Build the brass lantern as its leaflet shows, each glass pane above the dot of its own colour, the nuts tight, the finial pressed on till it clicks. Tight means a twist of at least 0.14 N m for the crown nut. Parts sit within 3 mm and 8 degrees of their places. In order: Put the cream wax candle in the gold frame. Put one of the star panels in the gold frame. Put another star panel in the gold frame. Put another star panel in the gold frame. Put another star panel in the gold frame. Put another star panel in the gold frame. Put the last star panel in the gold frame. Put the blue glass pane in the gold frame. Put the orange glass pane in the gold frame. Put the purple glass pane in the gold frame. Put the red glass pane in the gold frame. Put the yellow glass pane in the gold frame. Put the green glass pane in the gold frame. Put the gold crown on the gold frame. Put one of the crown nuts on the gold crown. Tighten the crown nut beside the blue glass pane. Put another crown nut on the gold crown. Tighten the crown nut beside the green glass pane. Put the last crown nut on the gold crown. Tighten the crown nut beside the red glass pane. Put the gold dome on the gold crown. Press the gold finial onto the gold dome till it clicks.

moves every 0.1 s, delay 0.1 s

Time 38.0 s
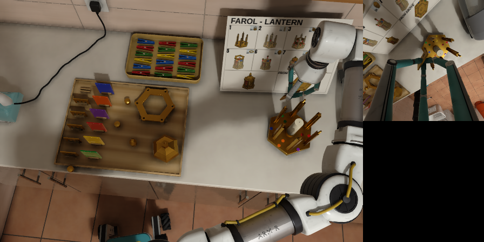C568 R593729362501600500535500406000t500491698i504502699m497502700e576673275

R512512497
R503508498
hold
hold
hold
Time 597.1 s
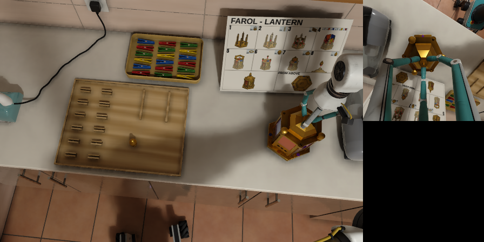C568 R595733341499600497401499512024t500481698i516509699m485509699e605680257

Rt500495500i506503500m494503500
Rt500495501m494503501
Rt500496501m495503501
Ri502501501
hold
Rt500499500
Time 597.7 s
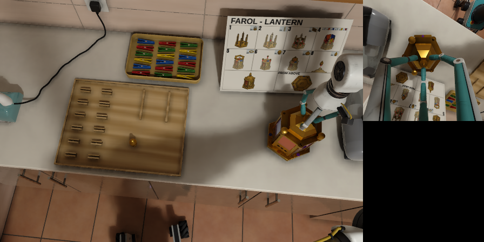C568 R595733341499600497401499512038t500474699i522513700m478513699e605680257

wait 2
R498491499
R498484499501500500500
R498473499
R495467498501500499500m499501500
R482469498501499499500
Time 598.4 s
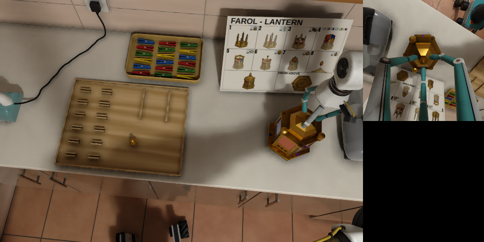C568 R594728341499600498401499512039t500474699i522513700m478513699e605680258

R467476497500497499500
R450487496500496500500e497500508
R439495496500495500500e497500510
R432500496500495500500
R430503496500494500500
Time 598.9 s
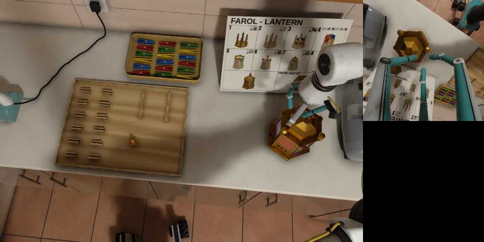C568 R575721340500600499400500507039t500474699i522513700m477513699e603680263

R430506497500494501500
R431511497500494501500e491506522
R431515498500495501500e489507525
R432518499500495501500e487508526
R432519499499495501500e484510530
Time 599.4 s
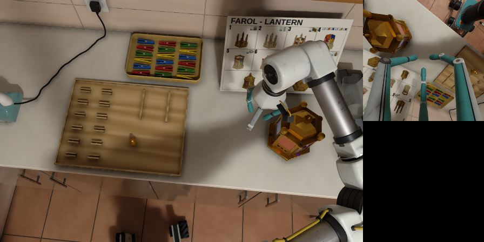C568 R547727338500600499400500499039t500474699i522513700m477513699e598683273

R432520498500495501500
R432521497500495500500
R432521498500495500500
R432520498500495500500
R433520498500495501500
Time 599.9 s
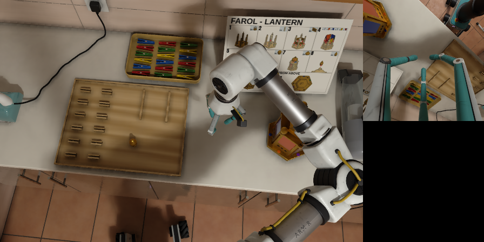C568 R519736337500600498400500491039t500474699i522513700m477513699e588688288

R433520498500495501500
R433520497500495501500
R433520498500495500500
R433521498500495500500e459513532
R433521498501495500500e457512530
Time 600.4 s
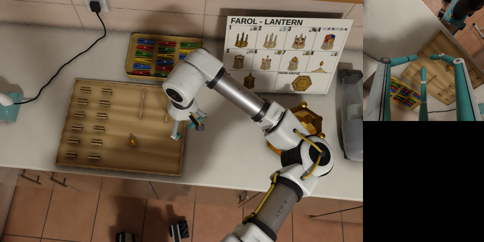C568 R492745336500600498401500484039t500474699i522513700m477513699e571695304

R433521497501494501500e455512528
R433522497501494501500
R434523497500495501500
R439525498500495501500
R446527498500496500500
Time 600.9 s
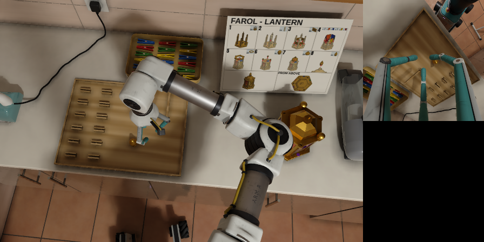C568 R464755335500600498403500476039t500474699i522513700m477513699e549700315

R458528498501497500500
R470526498501498500500
R482522498
R491518498500499501500
R496512498
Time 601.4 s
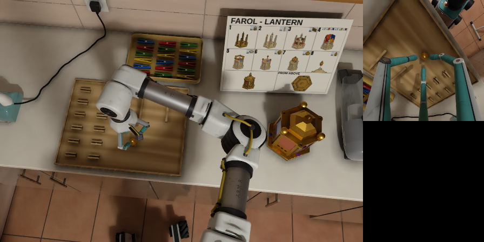C568 R452765334500600498404500473039t500474699i522513700m477513699e539706317

hold
hold
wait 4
R500499499
hold
hold
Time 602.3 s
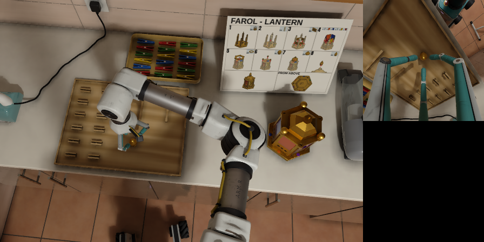C568 R452767334500600498404499473039t500474699i522513700m477513699e539707316

hold
R499504499
R499510498
R500516498
R500520497m501499500
R500520497
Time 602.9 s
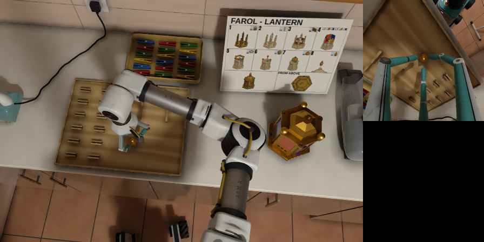C568 R452771334500600498404499473039t500474699i522513700m477513699e540709316

R499519497i498499499
R499516498i499500500
R499513499
R500508499
R499503499
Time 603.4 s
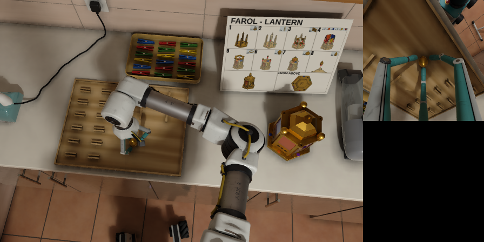C568 R452778334500600498404499473038t500474699i522513700m478513699e540712315

hold
hold
Rt500502500i498499500m502499500
R499498499i496498499m503498499
Rt500506498i491495497m508495497
Rt500503500i496498500m503498500
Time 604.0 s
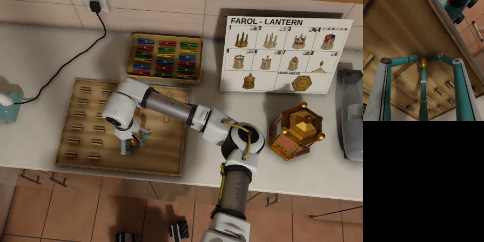C568 R452779334500600498404499473030t500477699i517510699m482510698e540712315

Rt500508501i494496501m506497501
Rt500508502i503502502m497502502
Rt500502500i500499500m500501500
Rt500501498i494496497m506496498
Rt500501497i490494496m510494496
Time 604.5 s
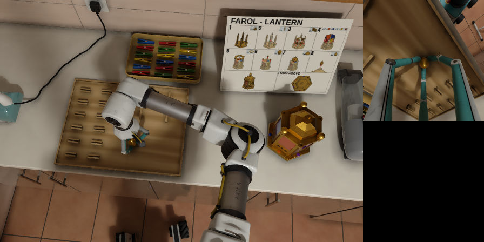C568 R452779334500600498404499473025t500483700i516509700m482511699e540712315

Rt500504498m509495497
Rt500506499i491496498
Rt500506499
hold
hold
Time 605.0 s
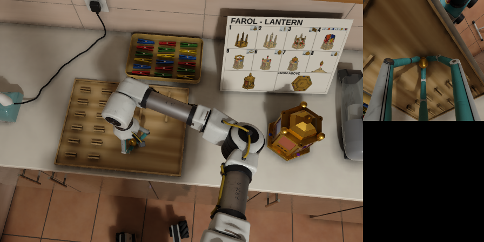C568 R452779334500600498404499473022t500483699i515507699m484509699e540712315

R499494499i491496497
R499490499
R499484499
R499482499
R500482499
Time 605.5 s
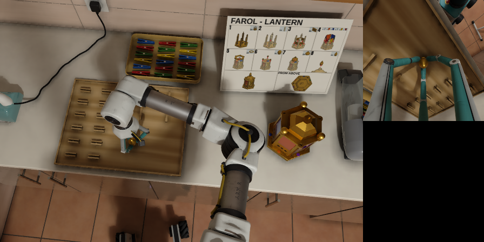C568 R452775334500600498404499473022t500483699i515507699m484509699e540710315

R499485499t500506498i490495496m509495497
R499490499i489495496m510495497
hold
hold
hold
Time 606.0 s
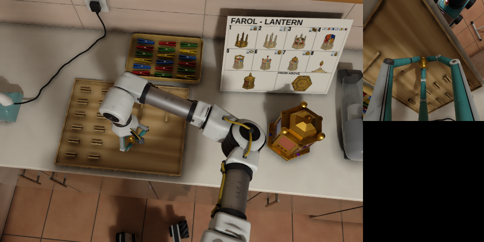C568 R452771334500600498404499473021t500483698i514507699m484509699e540709316

R502495499
R506491499
R511484499
R514480499
R518474500
R522470500
